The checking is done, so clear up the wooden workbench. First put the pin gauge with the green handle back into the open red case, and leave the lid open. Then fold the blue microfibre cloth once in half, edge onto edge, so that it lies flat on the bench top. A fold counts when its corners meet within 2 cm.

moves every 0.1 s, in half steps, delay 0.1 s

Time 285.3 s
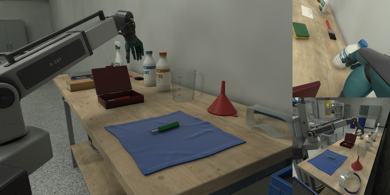C515 R479529552499600501530500595093t515490622i521603619m504605623r487605619l472601598e461487505

hold
R503502489500506500500t500504500i500497501m500496500r500496500l500498501
R509504472500514500500t500507500i500494502m500493500r500493500l500495503
R514504453497524499500t500510500i500491503m500490500r500490500l500493504
R519506436497532499500t500511500i500490503m500489500r500490500l500494503
R521508425497536499500t500511500i500489502m500489500r500489500l501493503
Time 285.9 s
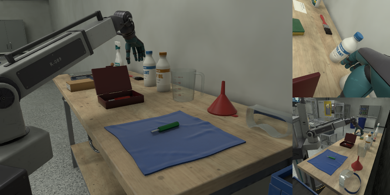C515 R482529543499600500545500589080t515500622i521595622m504595623r488595620l472595602e459488497

R523508420496538500500t500511500i500489501m500489500r500489500l501492503
R521508421495540499500t500510500i500489501m500489500r500489500l501491503
R521508421495540499500t500507500i500490500m500489500r500489500l500490503
R524508421496540500500t500506500i500489500m500488500r500489500l500491502
R524508421496540500500t500505500m500495500r500495500l500491502
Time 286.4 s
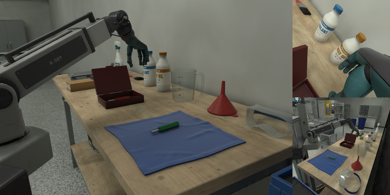C515 R487532521499600497573503568049t515514622i521578623m504578623r488578620l472582606e455490483

R523508420495540499500t500506500i500497500m500495500r500495500l500497501
R523508420495540499500t500507500i500498500m500498500l500498500
R524508421495540499500t501507498i500493499m500495499l500498500
R524508421495540499500t500497500i500499500m500499500
R521508421495540499500t500498500
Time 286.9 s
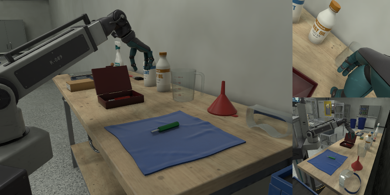C515 R493533502498600495591504541034t516523621i521570623m504572623r488573620l472576607e454491474

R523508420495540499500t499500500i500502500
R524508421496540500500t500503500i500501500m500501500
R524508421496540500500
R524508421495540499500
R524508421495540499500
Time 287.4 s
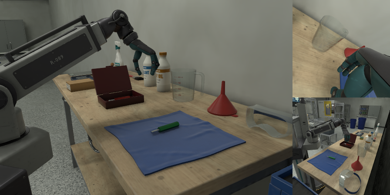C515 R499536478496600493600504502036t515522622i521573623m504573623r488573620l472576607e456494462

R523508420495540499500
R523508420496540500500
R522508422496540500500
R522508422493540500500
R524508421493540500500
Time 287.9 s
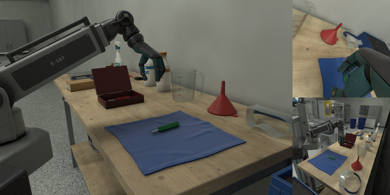C515 R504537459494600493595504470036t515522622i521573623m504573623r488573620l472576607e460495455

R524508421496540500500
R524508421496540500500
R524508421495540499500
R524512421495540499500
R524520421495540499500
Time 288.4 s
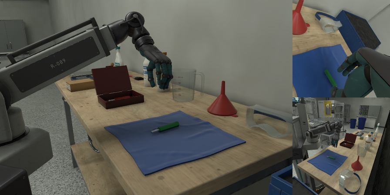C515 R511540435491599492576502435036t515522622i521573623m504573623r488573620l472576607e470498444

R521542432496534500500
R515568450496526500500
R508574470496516500500
R505562488
R502538499
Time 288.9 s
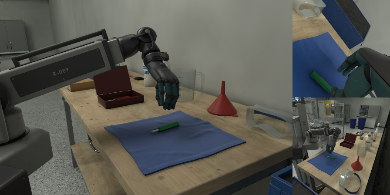C515 R514554423489599492561500421036t515522622i521573623m504573623r488573620l472576607e476508438

hold
R501502502500500500500
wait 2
R499500503
hold
R499500505
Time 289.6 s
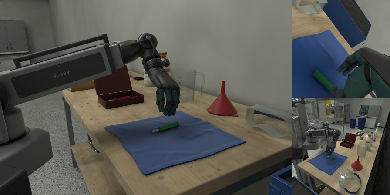C515 R514557423489599492561500421036t515522622i521573623m504573623r488573620l472576607e477512438

hold
hold
hold
R511520503504500495500
R519542505507500492500
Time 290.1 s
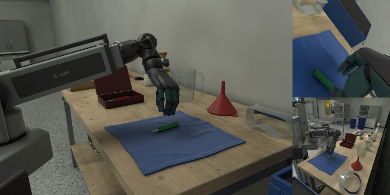C515 R514558424489599492561500421036t515522622i521573623m504573623r488573620l472576607e477512439

R516558507505500493500
R507560505
R504550502501498497500
R501534502
R499516503
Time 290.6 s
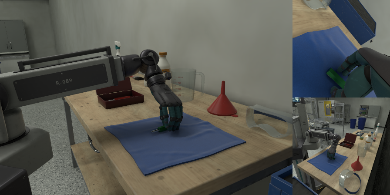C515 R517572424494600495561500421036t515522622i521573623m504573623r488573620l472576607e477524438

hold
R501508502
Rt500499501
Rt500500501m500498500r500497500l500494501
R502502499t500503501i500496500m500495500r500494500l500491501
R502498499t500507500i500492500m500492500r500491500l500488500
Rt500510500i500490500m500490500r500489500
